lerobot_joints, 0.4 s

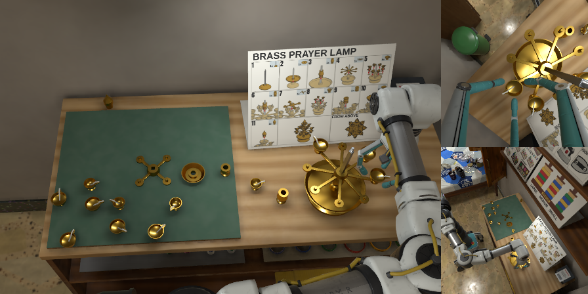R joints 78 84 -77 81 88 -89 -19, 457 -702 146, 0 0 -100, 96 28 0, 52, tips 0 -33 199, 28 16 199, -28 16 199. Torso joints 367. Base. Camera -124 -221 1183, 55 -6 -83, -7 -100 3
{"j1.pos": 78.0, "j2.pos": 83.7, "j3.pos": -76.5, "j4.pos": 81.4, "j5.pos": 88.2, "j6.pos": -89.3, "j7.pos": -18.5, "grip.pos": 30, "thumb_x.pos": 0.0, "thumb_y.pos": -32.7, "thumb_z.pos": 199.3, "index_x.pos": 28.0, "index_y.pos": 16.0, "index_z.pos": 199.2, "middle_x.pos": -27.9, "middle_y.pos": 15.9, "middle_z.pos": 199.2, "t1.pos": 366.7, "forward.pos": 0.0, "left.pos": 0.0, "turn_left.pos": 0.0}

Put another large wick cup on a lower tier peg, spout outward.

{"j1.pos": 82.2, "j2.pos": 86.9, "j3.pos": -71.8, "j4.pos": 90.2, "j5.pos": 89.2, "j6.pos": -98.4, "j7.pos": -13.0, "grip.pos": 30, "thumb_x.pos": 0.0, "thumb_y.pos": -32.3, "thumb_z.pos": 199.3, "index_x.pos": 27.8, "index_y.pos": 16.3, "index_z.pos": 199.2, "middle_x.pos": -28.1, "middle_y.pos": 16.2, "middle_z.pos": 199.3, "t1.pos": 366.7, "forward.pos": 0.0, "left.pos": -0.2, "turn_left.pos": 0.0}
